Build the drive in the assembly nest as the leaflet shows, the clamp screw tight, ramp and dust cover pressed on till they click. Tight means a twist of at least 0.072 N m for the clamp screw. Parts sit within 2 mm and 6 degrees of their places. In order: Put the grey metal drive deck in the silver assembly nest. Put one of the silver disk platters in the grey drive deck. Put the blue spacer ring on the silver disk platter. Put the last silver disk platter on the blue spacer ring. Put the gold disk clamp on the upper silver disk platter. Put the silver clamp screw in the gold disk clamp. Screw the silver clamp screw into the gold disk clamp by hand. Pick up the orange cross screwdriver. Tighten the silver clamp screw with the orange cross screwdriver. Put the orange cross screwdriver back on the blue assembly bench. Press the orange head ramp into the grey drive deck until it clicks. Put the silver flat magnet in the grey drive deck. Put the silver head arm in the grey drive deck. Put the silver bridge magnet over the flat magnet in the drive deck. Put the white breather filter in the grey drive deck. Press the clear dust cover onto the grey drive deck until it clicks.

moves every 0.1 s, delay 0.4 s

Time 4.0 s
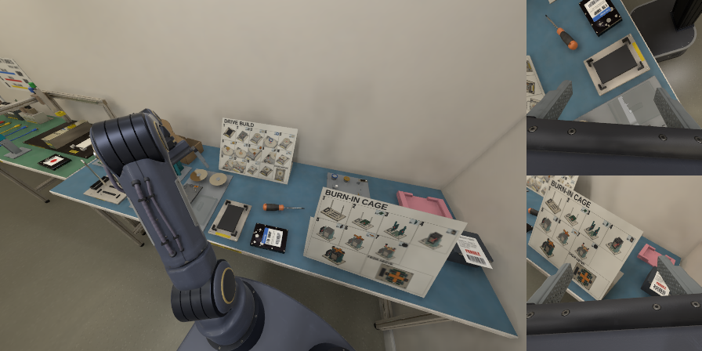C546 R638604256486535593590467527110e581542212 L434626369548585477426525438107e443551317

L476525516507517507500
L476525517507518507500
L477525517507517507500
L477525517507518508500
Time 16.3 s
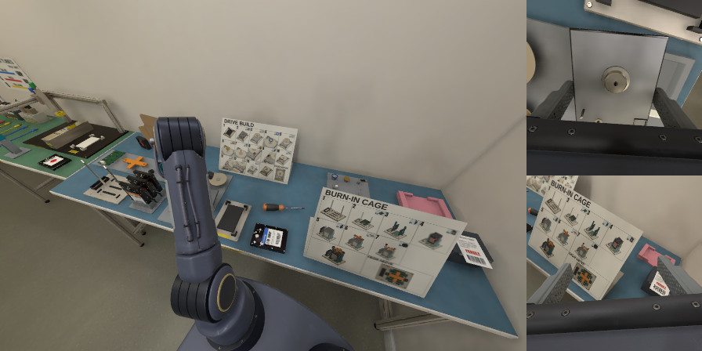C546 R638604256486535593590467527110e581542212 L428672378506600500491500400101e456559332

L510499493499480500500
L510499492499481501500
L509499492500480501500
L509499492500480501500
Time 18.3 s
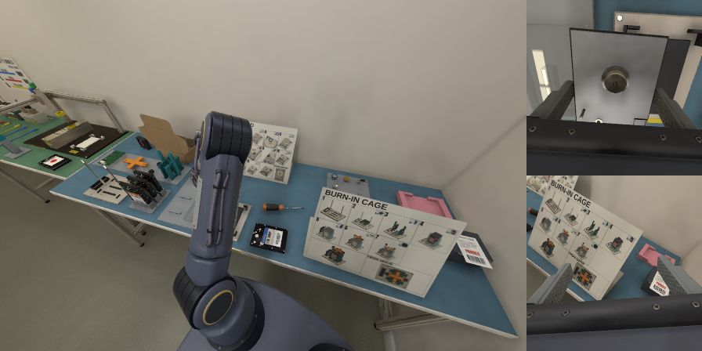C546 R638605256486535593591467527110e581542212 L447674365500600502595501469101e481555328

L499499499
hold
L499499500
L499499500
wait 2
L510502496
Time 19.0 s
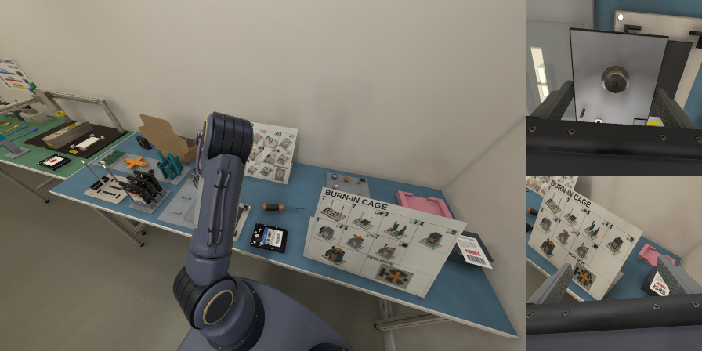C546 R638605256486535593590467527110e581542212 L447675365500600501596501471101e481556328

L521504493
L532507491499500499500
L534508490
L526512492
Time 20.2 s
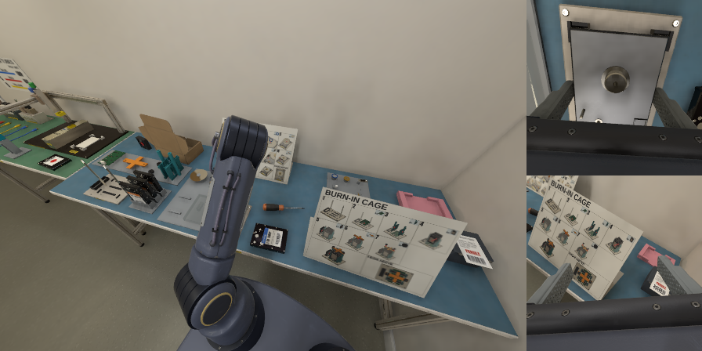C546 R638605256486535593590467527110e581542212 L462682361500600501596500471101e489558328

L499502499
L500503499
L500504499
L499505499
L499505499
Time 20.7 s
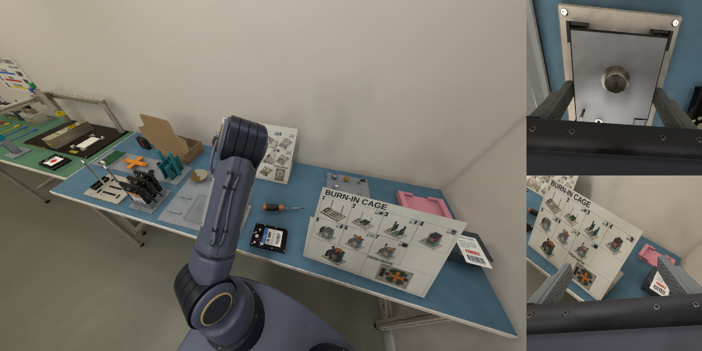C546 R638605256486535593590467527110e581542212 L462683361500600501596500471101e489558328

hold
hold
hold
L499502499500500499514
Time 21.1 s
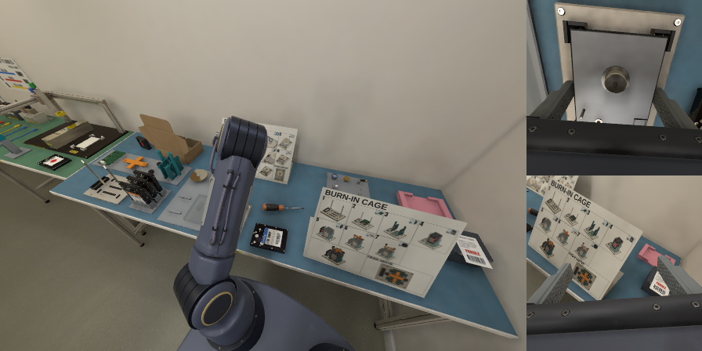C546 R638605256486535593590467527110e581542212 L462684361500600500596500471101e488559330

L499502499500500499506
hold
hold
hold
hold
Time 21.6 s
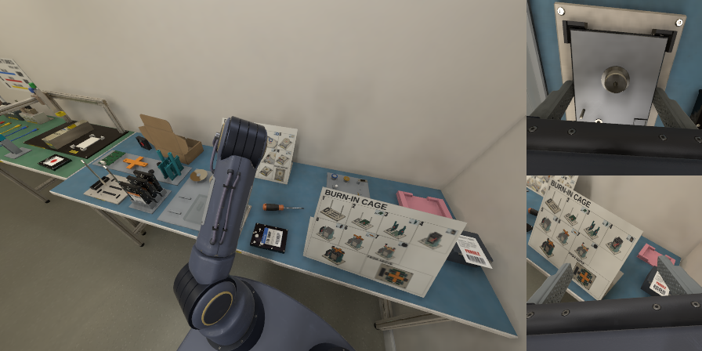C546 R638605257485535593591467527110e581542212 L462685362500600501596500471101e488559330

hold
hold
hold
L500492500
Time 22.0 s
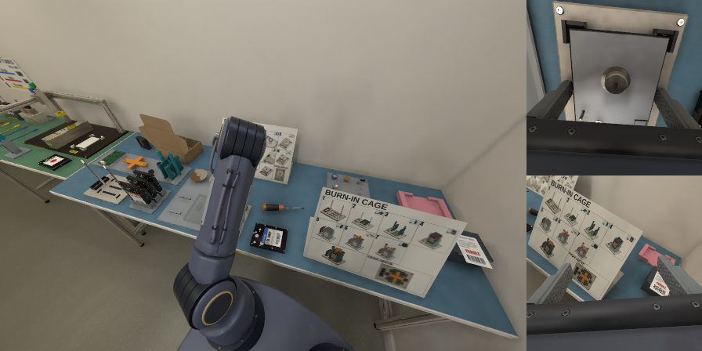C546 R638605256486535593590467527110e581542212 L462686361500600501596500471107e488560330

L500484500
L499474500
L496469503501499500503
L484474518506495500500
L471483533511491500500
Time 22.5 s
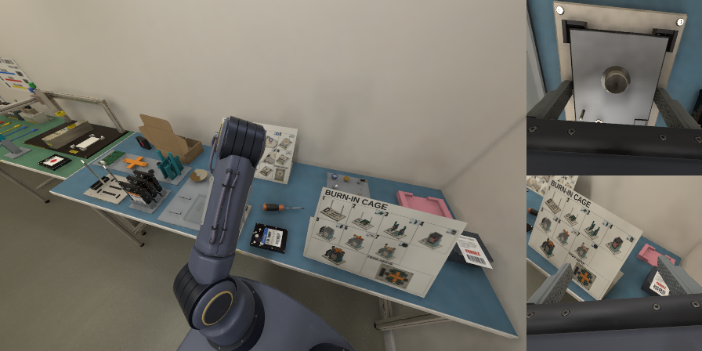C546 R638605256486535593590467527110e581542212 L462685361501600501596500471107e488559330

L461492543514489500500
L460496545515489500500
L458497546516488500500
L459496545516488500500
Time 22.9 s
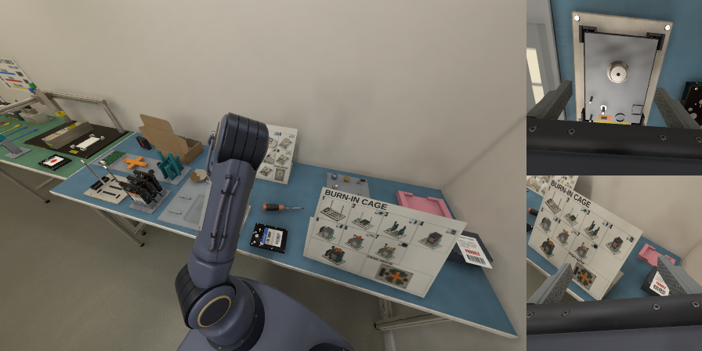C546 R638605256486535593591467527110e581542213 L460674364501600504596500473110e488554323

L459496546517488500500
L459496545516488500500
L459495545516488500500
L459495545516488500500
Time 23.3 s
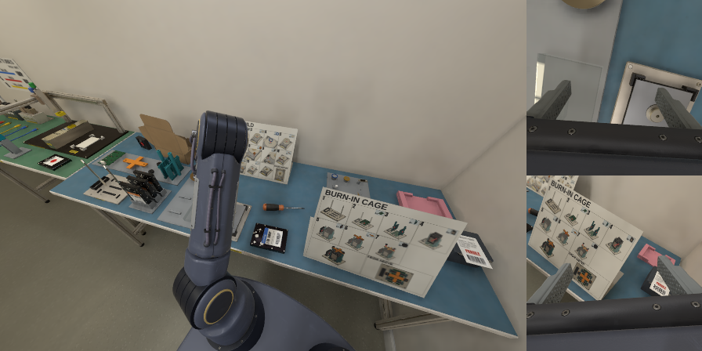C546 R638605256485535593590467527110e581542212 L444671382499597524599504489110e477555328

L460495544516489500500e469515512
L462496541515489500500e471517512
L468496533513491500500e475515509
L478497523509493500500e481511506
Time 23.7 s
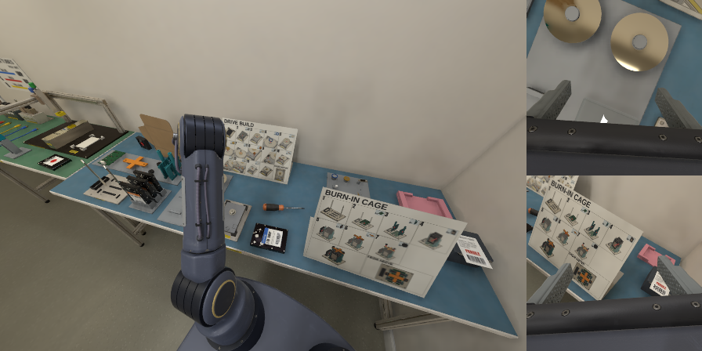C546 R638605256485535593590467527110e581542212 L428670401493590544600504508110e465560334

L488497513506496500500e489506503
Le496502501
hold
hold
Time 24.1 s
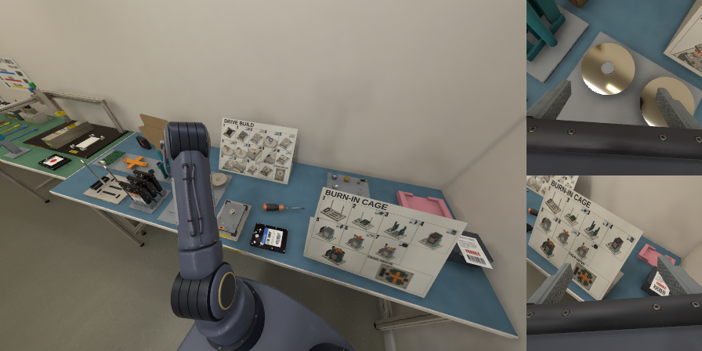C546 R638604256485535593590467527110e581542212 L413669417485579559597501523110e454566339

hold
hold
hold
L501499499
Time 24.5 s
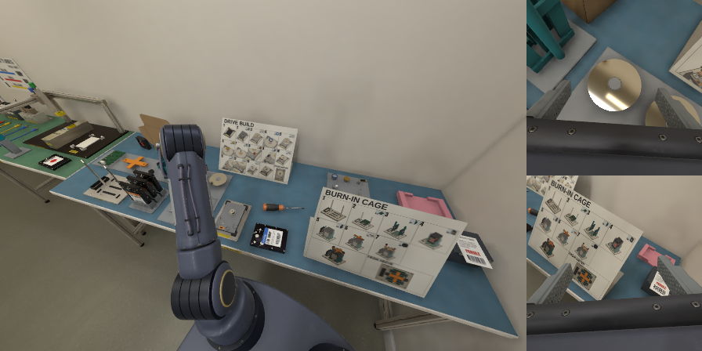C546 R638605256486535593590467527110e581542212 L410668421483576562596500526110e451567340

hold
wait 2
L497507508
L495516517
L494523519
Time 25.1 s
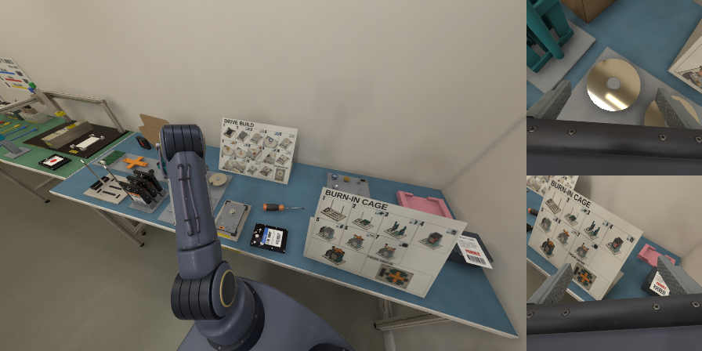C546 R638604256486535593590467527110e581542212 L410668421483576562596500526110e452567340

L494523515
L497520508
L498515502500500500500
L500507499
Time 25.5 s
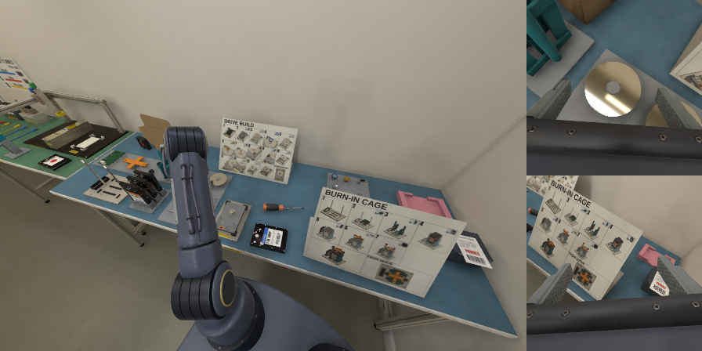C546 R638605256486535593590467527110e581542212 L409671425483576562596500526110e452571343

L500502499
hold
L500499499500500500473
hold
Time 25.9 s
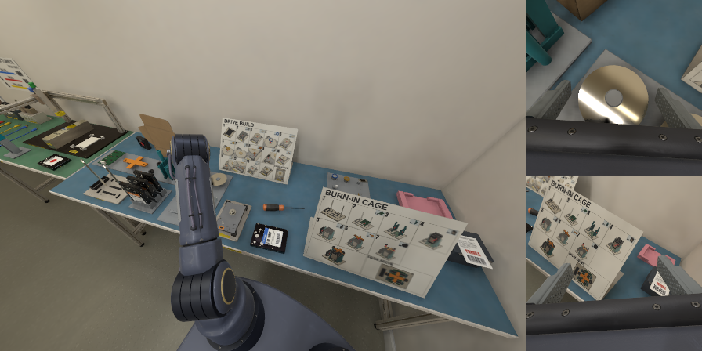C546 R638604256486535593590467527110e581542212 L408680429483577562596500526110e450579348

hold
hold
hold
hold
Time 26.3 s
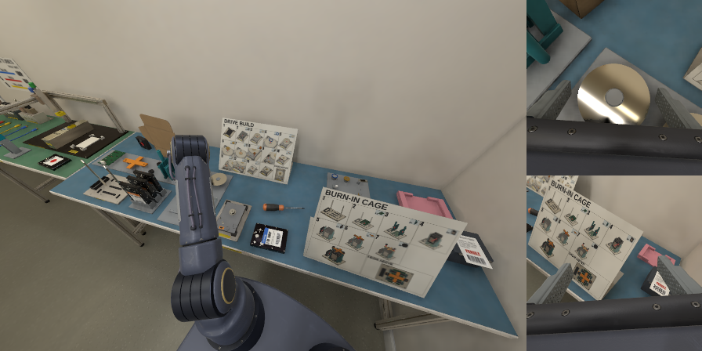C546 R638604256486535593590467527110e581542212 L408681429483577562596500526110e450580348

L499497500
L499488500
L499477500
L500474499
L500478498
